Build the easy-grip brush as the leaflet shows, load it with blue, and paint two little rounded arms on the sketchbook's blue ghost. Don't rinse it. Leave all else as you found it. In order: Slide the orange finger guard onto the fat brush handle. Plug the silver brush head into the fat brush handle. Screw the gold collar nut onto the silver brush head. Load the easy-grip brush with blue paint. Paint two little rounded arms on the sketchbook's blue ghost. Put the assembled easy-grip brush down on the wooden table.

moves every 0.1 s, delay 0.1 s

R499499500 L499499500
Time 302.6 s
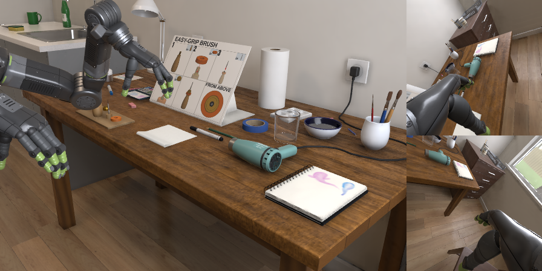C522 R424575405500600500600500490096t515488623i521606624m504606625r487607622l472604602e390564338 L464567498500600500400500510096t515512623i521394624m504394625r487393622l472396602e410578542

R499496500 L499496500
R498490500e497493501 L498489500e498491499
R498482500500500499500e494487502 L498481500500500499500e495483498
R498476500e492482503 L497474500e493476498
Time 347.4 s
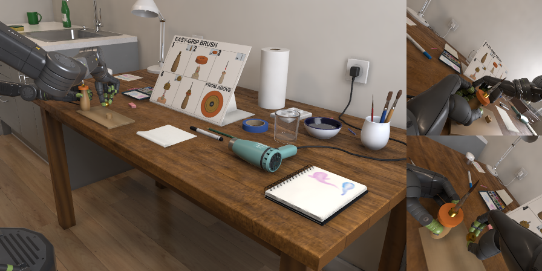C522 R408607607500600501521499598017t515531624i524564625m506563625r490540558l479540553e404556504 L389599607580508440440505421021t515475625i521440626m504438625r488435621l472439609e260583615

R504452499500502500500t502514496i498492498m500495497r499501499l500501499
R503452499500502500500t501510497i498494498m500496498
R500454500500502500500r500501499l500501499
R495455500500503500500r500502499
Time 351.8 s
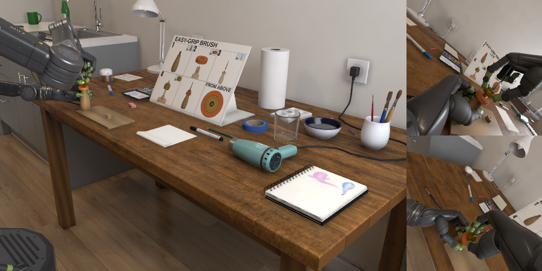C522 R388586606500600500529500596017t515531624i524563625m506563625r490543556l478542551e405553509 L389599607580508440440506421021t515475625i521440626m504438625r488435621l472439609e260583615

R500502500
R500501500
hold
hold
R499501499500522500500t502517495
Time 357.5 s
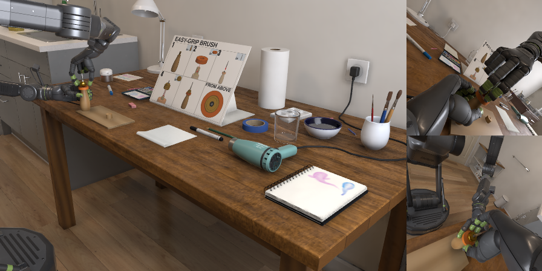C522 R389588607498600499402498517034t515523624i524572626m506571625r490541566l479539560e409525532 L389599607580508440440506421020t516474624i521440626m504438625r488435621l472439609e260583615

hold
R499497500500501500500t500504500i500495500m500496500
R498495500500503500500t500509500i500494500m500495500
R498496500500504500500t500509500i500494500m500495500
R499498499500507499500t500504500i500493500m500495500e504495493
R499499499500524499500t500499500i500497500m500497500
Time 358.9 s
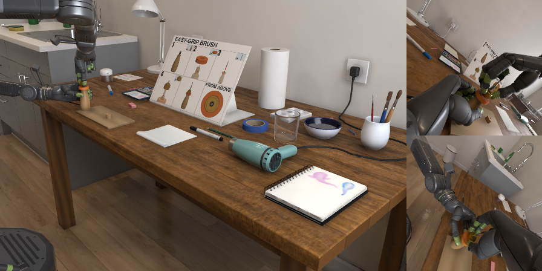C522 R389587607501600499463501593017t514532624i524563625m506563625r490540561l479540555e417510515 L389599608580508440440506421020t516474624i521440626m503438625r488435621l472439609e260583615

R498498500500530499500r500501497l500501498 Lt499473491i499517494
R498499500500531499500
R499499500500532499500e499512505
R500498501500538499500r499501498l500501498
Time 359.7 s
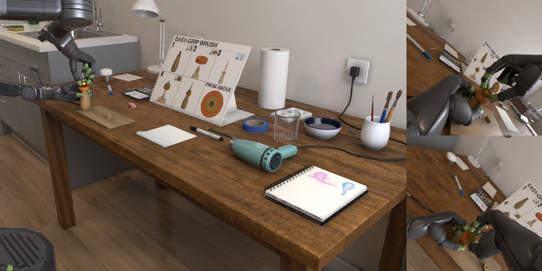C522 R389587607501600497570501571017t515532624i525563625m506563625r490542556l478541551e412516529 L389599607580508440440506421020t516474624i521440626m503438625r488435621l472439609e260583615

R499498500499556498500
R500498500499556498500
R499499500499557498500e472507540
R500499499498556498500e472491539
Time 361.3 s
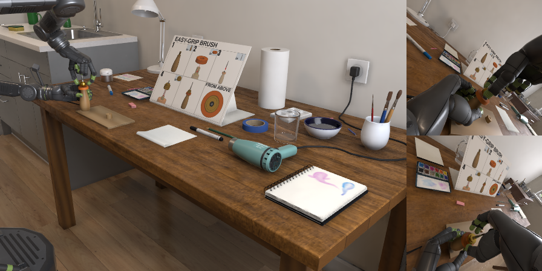C522 R389587608501600495600499510032t515523624i524570625m506571625r490540561l478540555e403507547 L388599607580508440440506421020t516474624i521441626m503438625r488435621l472439609e260583615

R500498499500443502500r500500502l500500502e522484459
R500499498501444502500t500499500r500500502e520486457
R500499499501443502500r500500502l501500502
R501499499501450502500r500500502e507482474
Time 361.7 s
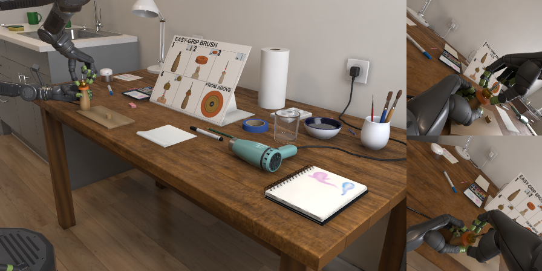C522 R388587607502600496560502580034t515523624i524571625m507572625r490540564l478539558e411500530 L389599607580508440440506421020t516474624i521441626m503438625r488435621l472439609e260583615

R501500500501460502500r500500502
R500498501501467502500
R499500500500470502500 Lt499472491i498517493r500502500
R500498500500477501500e480465523
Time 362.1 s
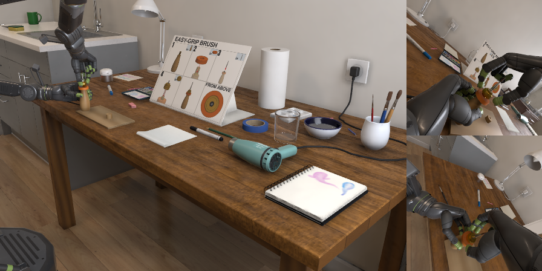C522 R388587607501600498502502600034t514522624i524571625m507572625r490540566l479539560e412492525 L389599607580508440440506421020t516474624i521441626m503438625r488435621l472439609e261582615

R502497502501486500500
R500499502501491500500e501504500
R500499501501492500500 Li501516493r501503499
R501500498500491501500e522537472
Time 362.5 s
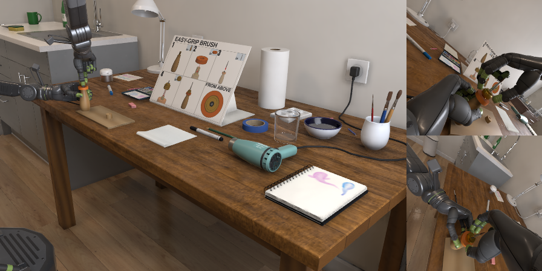C522 R388587607501600499477501597034t514522624i524571625m507572625r490540566l479539560e407483531 L388599607580508440440506421020t515475624i519441626m503438625r488435621l472439609e260583615

R502498499500491500500
R501499499500491500500
R499499500500491500500e507524490
R499500500500491501500
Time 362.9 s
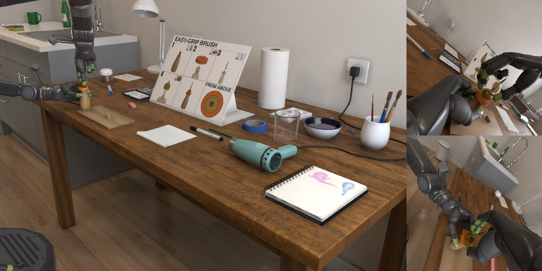C522 R389587607501600499463501593034t514522624i524571625m507572625r490540566l479539560e415499521 L389599607580508440440505421020t515475625i522442625m504438625r488436621l472439609e260583615

R499499500500491500500
R500499499500492500500e503518494
R499499500500492500500
R500499500500490501500
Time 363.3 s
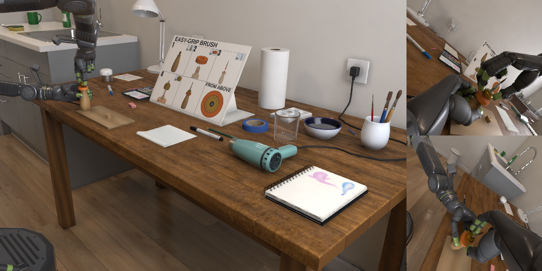C522 R389587607501600499453501588034t514522624i524571625m507572625r490540566l479539560e416504519 L389599607580508440440505421020t515475625i522442625m504438625r488436621l472439609e260583615

R499499500500478501500e500534498
R499499500500464501500e495549506
R500500499500454501500
R499499500501447502500
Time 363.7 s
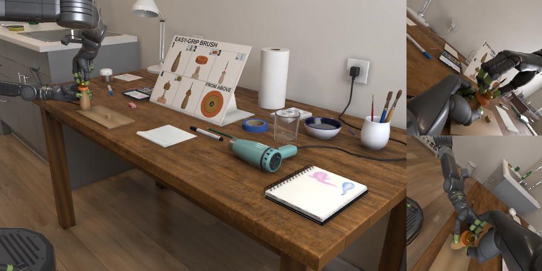C522 R389587607500600499423500564034t514522624i524571625m507572625r490540566l479539560e414521522 L389599607580509440440505421020t515475625i522442625m504438625r488436621l472439609e260583615

R498499501501453502500
R498499501500474501500 Lt501471490i498515494m501509496r499502500
hold
hold
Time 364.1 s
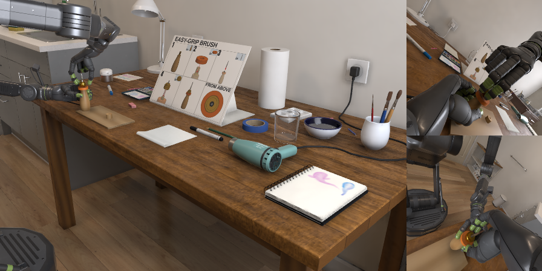C522 R389587607497600500402497518034t514522624i524571625m507572625r490540566l479539560e409525532 L389599608580508440440505421020t515475625i522441625m504438625r488435621l472439609e260583615

R500498499500500499500 Lr500504499
R499499499t501504500i500496500m500496500
R498500499499502498500t501510500i500490500m500490500
R499500499498503497500t501503500i500499500m500499500
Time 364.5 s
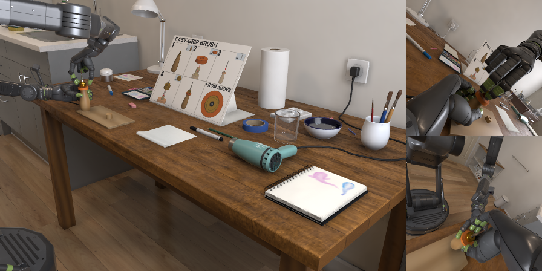C522 R389587607498600499401498517032t515523624i524570625m507571625r490540566l479539560e409524532 L389599607580508440440506421020t515475625i521441625m504438625r487436621l472439609e260583615

R499499499499504498500t500499500i500499500m500499500
R499499499500513499500t500503500m500496500
R500500499501533499500t500503500i500501500m500495500e514494471
R500499499501546499500t500504500i500501500m500495500
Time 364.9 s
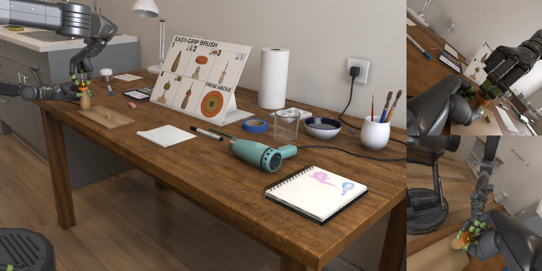C522 R389587607501600498404501527024t515527624i524566625m507565625r490540566l479539560e411524530 L389599607580508440440506421020t515475625i521441625m504438625r487436621l472439609e261583615

R499498498501547499500t500503499i500498499m499499499e514479466
R498498499501543499500t501510497i499494499m499496498r500501498l500500498
R498498499501539499500t502516495i499491498m499493497r500500497l500500497
R498499499501533500500t503516495i499491498m500493497r500500497l501500497e503474493 L499500501500500500500
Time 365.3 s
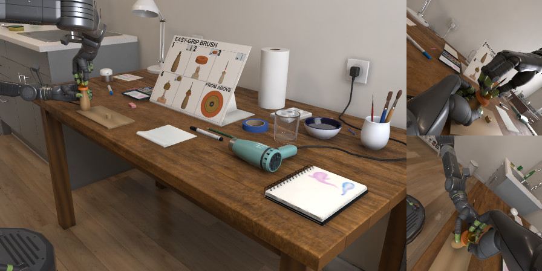C522 R389587607502600497439503579018t514531624i524565625m506562625r490540566l479539559e416516518 L389599607580508440440506421020t515475625i521441625m504438624r487436621l472439609e260583615

R498499499501530500500t503516495i499491498r500500497l501501497e501483497
R497499499500530499500t504516495r500500497e501503495
R498499499500534499500r500500497l500500498e501517493
R499500500500538499500i498491497m500493498r500500497l500500498 Lm501508497r501504499
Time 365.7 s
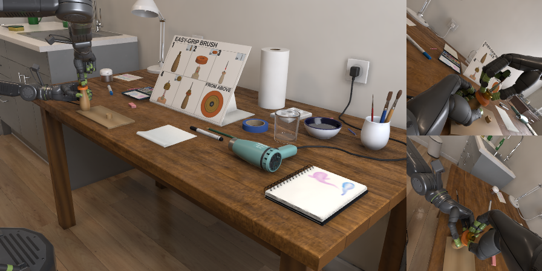C522 R388587606501600497480503598016t514532623i524564625m506561624r490540561l479540555e417511515 L388599607579508440439506421020t515475625i521442625m504439624r487436621l472439609e260583616

R499500500501542499500
R499500501501548498500r500501497l500501498
R499499501500553498500e489519531
R498499501500556498500
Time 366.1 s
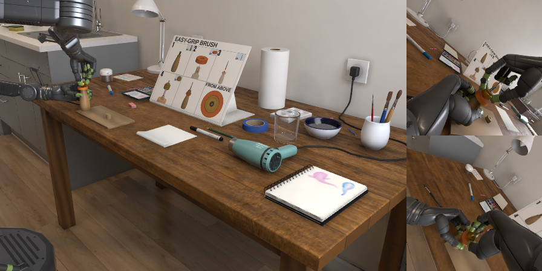C522 R388587606500600498539502592016t514532624i523564625m506561625r490540558l479540553e416519517 L389599607580508440439506421020t515475624i521441625m505438625r488436622l472439609e260583616

R499499501500557498500t504516495m500494497r500501499l500501499e480516545
R499499501500557498500
R499500501499556498500e474511545
R499500500499556498500r499501499e473495547
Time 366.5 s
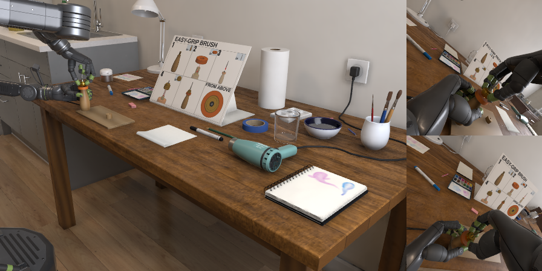C522 R388587607500600499593501536016t515532624i523564625m506560624r490542557l478542551e409526533 L389599608580508440440506421019t516474624i521441625m505438625r488436622l472439609e260583616

R500500500499556498500e474480545
R500500500499556498500e473475541
R501499500499551498500t502511497i499494498m500497499e475478533
R501499500499531499500t501503500i500499500m500499500
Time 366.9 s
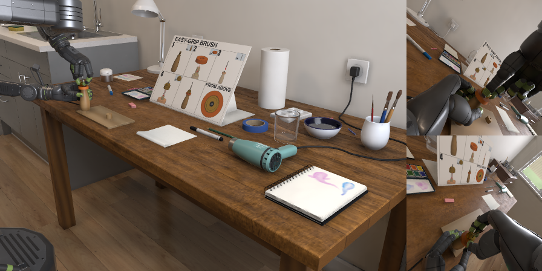C522 R388587607501600498591499458016t515531624i523564625m506560624r490542556l478542551e398521551 L389599608580508440439506421019t516474624i521440626m505438625r488436622l472439609e261583616

R501499499499515500500t500499500i500501500m500501500e493496508 L499500498
R501500498500507500500t501499500i500502500m500501500
R501500499500498500500t501499500i500502500m500502500e499490502
R500499499499475501500t501499500i500503500m500503500e506481496 Lt500473491r500505498
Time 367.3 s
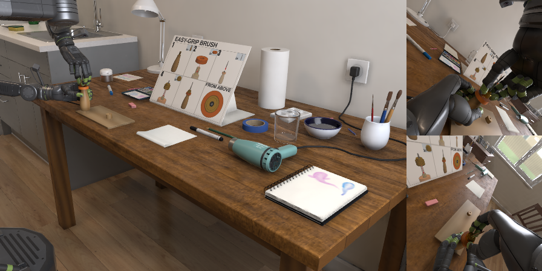C522 R389587607501600498573498432021t513528624i523566625m506562624r490542556l478542551e394516556 L389599608580508440439506421019t516474624i521440626m505438625r488436622l472439609e261583616

R500498499499453501500t501495500i500506500m500508500r500499502l500499501
R500499498499444501500t502494500i500504500m500509500r501497503l500500503
R500499497500443501500m500506501r500499506l500499504
R500499498500443502500t500498500r500499504
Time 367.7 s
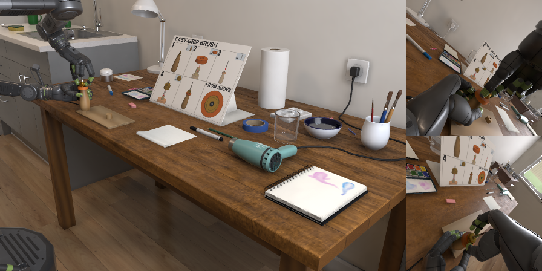C522 R388587608501600497598498481031t515524624i524571625m506569625r490541558l478541553e400510551 L389599608580508440439506421019t516474624i521441625m505438625r488436621l472439609e260583615

R499498498499444502500r500500503l501498504e523483464
R499498499499444501500r500500502
R500499499500443502500r500500502l501499503e519485460
R500499498500443502500r500500502
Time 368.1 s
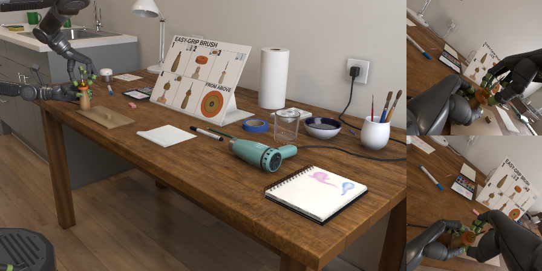C522 R388587607502600497581501559035t515522624i524571625m506572625r490540563l479539557e409503536 L389599608580508440439506421019t516474624i521441625m505438625r488436621l472439609e260583616

R501498498500446502500r500500502e511482468
R501499499501457502500r500500502l500500501
R501498501501466502500
R499499500500471502500e490471510
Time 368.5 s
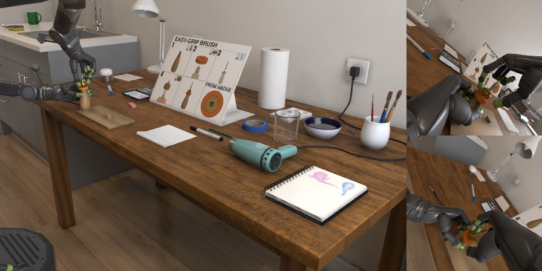C522 R388588606501600497513502599035t515522624i524571625m506572625r490540566l479539559e413495524 L389599607580509440440506421019t516474624i521441625m505438625r488436621l472439609e261582616

R499499500499474501500e481461523
R499498500500481501500e479467525 Lt499473491l501501500
R501497504502488500500e490486512
R501499502501490500500
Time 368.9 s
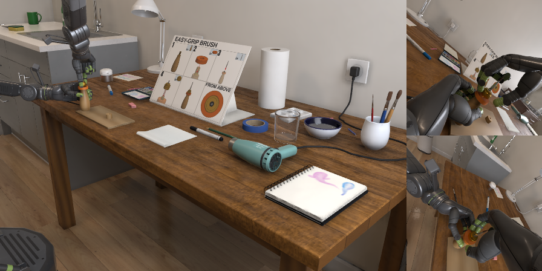C522 R387587606500600497482503598035t515522624i524571625m506572625r490540566l479539560e407483531 L389599608580508440439506421019t516474624i521441625m505438625r488436621l472439609e260583615

R501499500500490500500
R502500497500490500500e517533478
R500499499500490500500
R500499499500490500500e509527486
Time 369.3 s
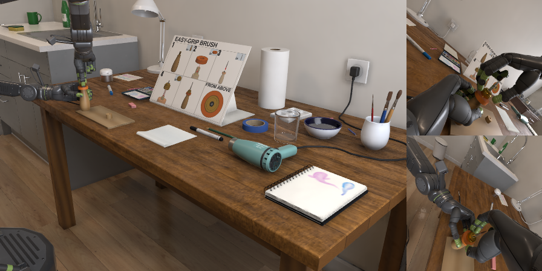C522 R388587607501600498468502595035t515522624i524571625m506572625r490540566l479539560e413493524 L389599607580509440439506421019t516474624i521441625m505438625r488436621l473439609e260583615

R499499500500489500500
R499499499500490500500
R499499500500490500500e503520494
R499499500500488500500
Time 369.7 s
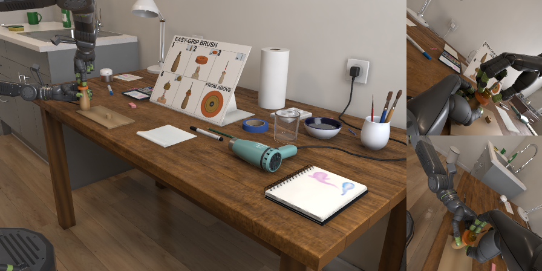C522 R388587607501600498454502589035t515522624i524571625m506572625r490540566l479539560e415502520 L389599608580509440439506421019t516474624i521441625m505438625r488436621l473439609e260583615

R500500500499477501500e500537500
R500499501499464501500e496547506
R500500500500454501500
R500499500500447501500
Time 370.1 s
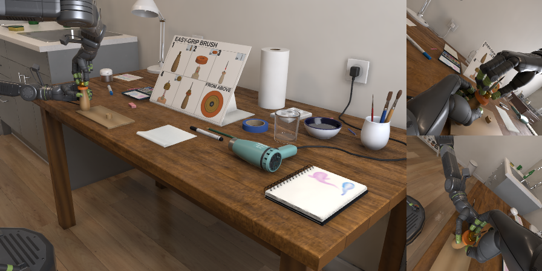C522 R388587607501600498423502563035t515522624i524571625m506572625r490540566l479539560e414520523 L389599607580509440440506421019t516474624i521441625m505438625r488436621l473439609e260583615

R499499500500453502500
R498499501499474501500
hold
hold
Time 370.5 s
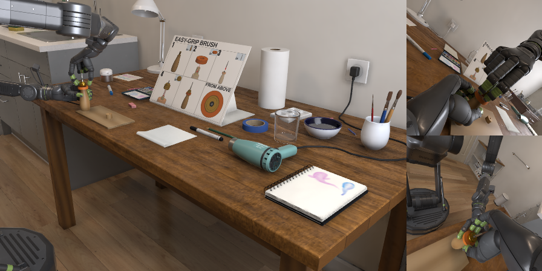C522 R389587607500600498402500518035t515522624i524571625m506572625r490540566l479539560e410524533 L389599608580508440440506421019t516474624i521441625m505438625r488436621l473440609e260583615

hold
R500499499
hold
R500499499
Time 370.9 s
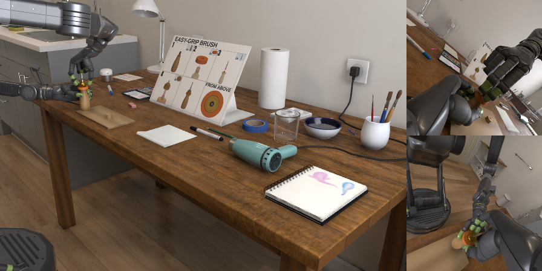C522 R389587607501600498401501517035t515522624i524571625m506572625r490540566l479539560e409523533 L389599608580508440439506421019t516474624i521441625m505438625r488436621l473440609e260583615

hold
Li499515494m499507497
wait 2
R499499499 Lt500485496i500508497m500504499r501502499
Lt500499500i500501500m501500500r500501500
L499501500t500501500i500499500m501499500r500499500l500499500
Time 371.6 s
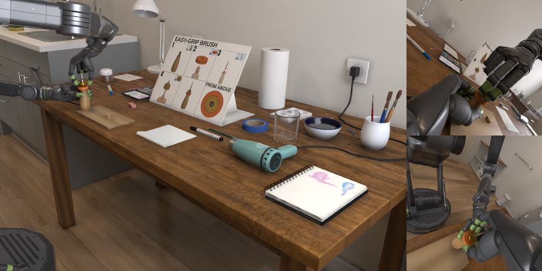C522 R389587607501600497401501517035t515522624i524571625m506572625r490540566l479539560e409523533 L389599608580508440439506421020t516474624i520441625m504438625r488436621l473440609e260583615

Lt500501500i500499500m500498500r500498500l500498500
Lt500501500i500498500m500498500r500497500l500497500
Lt499502500i500497500m500497500r500497500l500497500
Lt499506499i500488499m500492500r500492500l500490500
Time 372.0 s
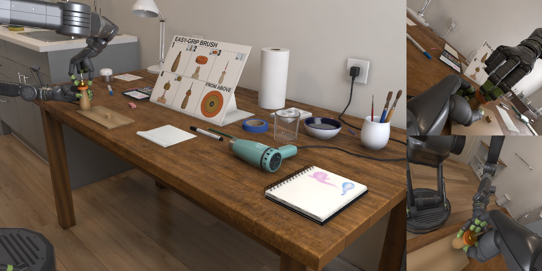C522 R389587607501600497401501517035t515522624i524571625m506572625r490540566l479539560e409523533 L389599608580509440439506421025t516477625i520438626m505436625r488433621l473437609e260583616

Lt499505499r500494500l500489500
Lt499502500i501493500
Lt500498500m499498500
Lt500500501i501497500m499496500r500497500l499496500
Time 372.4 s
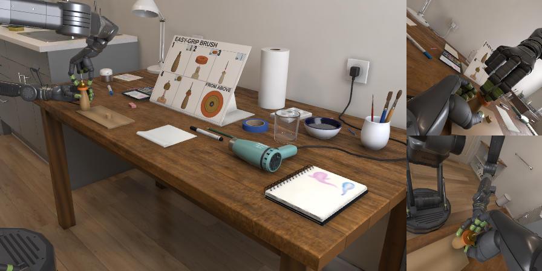C522 R389587607501600498401501517035t515522624i524571625m506572625r490540566l479539560e409523533 L389599608580509440440506421039t515482624i521428625m505428625r488427621l473426609e260583616

Lt500501500i500497500
hold
L499499499l500499500
hold
L498499499
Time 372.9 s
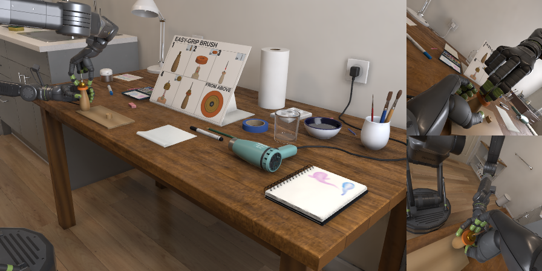C522 R389587607501600498401501517035t515522624i524571625m506572625r490540566l479539560e409523533 L388599608580508440439506421042t515482624i521425625m504424625r488424621l472422609e260583615

L498499500
L497499500
hold
hold
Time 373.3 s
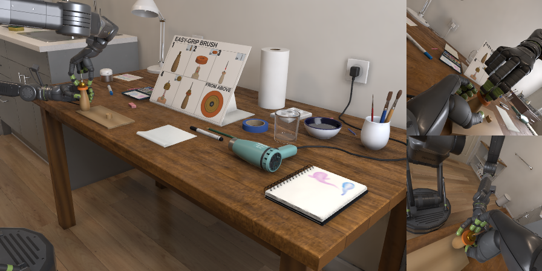C522 R389587607501600498401501517035t515522624i524571625m506572625r490540566l479539560e409523533 L388599608580508440440506421042t515482624i521425625m504424625r488424621l472422609e259583616

hold
hold
hold
L499499499
L499498498
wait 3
L499500500t500499500r500502500l500502500
L499500501t500493499i500503500m500501500r500505500l500505500
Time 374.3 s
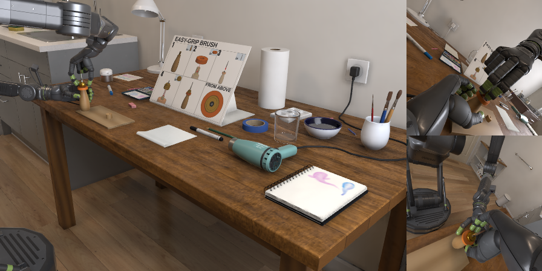C522 R389587607501600498401501517035t515522624i524571625m506572625r490540566l479539560e409523533 L388599607580508440440506421042t515482624i521425625m504424625r488424621l472422609e259583615

Lt500498500i500502500m500502500r500501500l500503500
Lt500496500i500504500m500504500r500503500l500503500
Li500504500m500504500
Lt500496500i500502500m500501500
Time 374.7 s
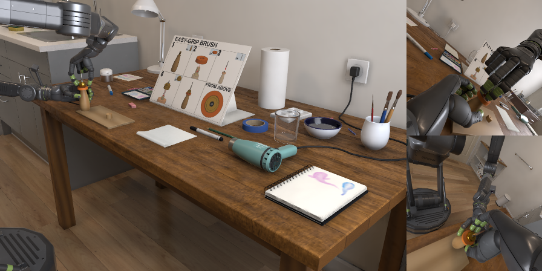C522 R389587607501600497401501517035t515522624i524571625m506572625r490540566l479539560e409523533 L388599608580508440439506421036t515478624i521427625m504427625r488427621l472426609e259583616

Lt501485496i500508498m500503499
Lt502476493i500512497m500506498r500504500l500504500
Lt501483495i500508498m500504499
Lt500489497i500509498m500504499r500502500l500504500
